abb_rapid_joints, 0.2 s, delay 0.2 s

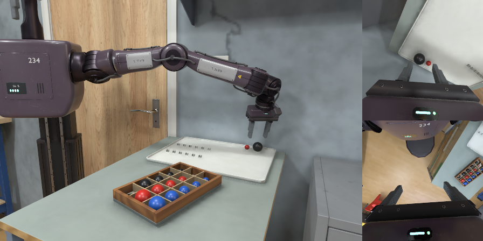R joints 158 11 -119 84 80 115 -43, 307 17 470, 0 0 -100, 0 100 0, 110. L joints -56 110 -36 31 -43 70 -115, 132 844 78, -30 0 -96, -1 -100 1, 52. Torso joints 735. Base. Camera 1054 442 336, -97 10 -21, 10 99 1
T_ROB_R: MoveAbsJ [158.0,11.1,-119.0,83.6,80.0,114.8,-42.6], vmax, fine, tool0;
T_ROB_R: g_MoveTo 110.0;
T_ROB_L: MoveAbsJ [-55.7,109.9,-35.8,30.8,-42.5,70.1,-114.9], vmax, fine, tool0;
T_ROB_L: g_MoveTo 51.6;
Set_torso [735.4];
Set_base [0.0,0.0,0.0];

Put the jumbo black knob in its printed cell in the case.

T_ROB_R: MoveAbsJ [157.9,11.0,-119.1,83.7,80.4,114.8,-42.3], vmax, fine, tool0;
T_ROB_L: MoveAbsJ [-59.4,108.1,-37.9,29.6,-28.6,71.3,-104.0], vmax, fine, tool0;
Set_torso [736.3];
